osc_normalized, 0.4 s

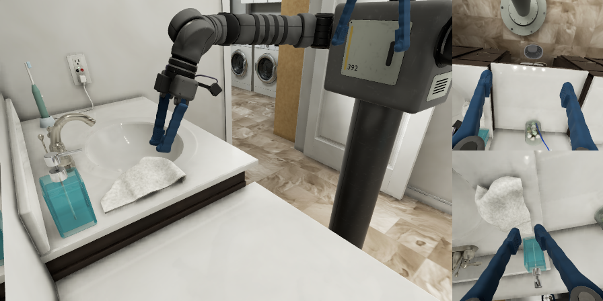R 725 -80 1026, 42 3 -91, -7 100 0, 26. L 319 119 1229, 0 0 -100, -4 100 0, 124. Camera 873 480 1301, -44 -76 -47, -86 51 -3

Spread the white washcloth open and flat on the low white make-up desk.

[0.284, 0.025, -0.129, -0.001, -0.040, -0.002, 0.59, 0.000, 0.000, 0.000, 0.000, 0.000, 0.000, -1.00]
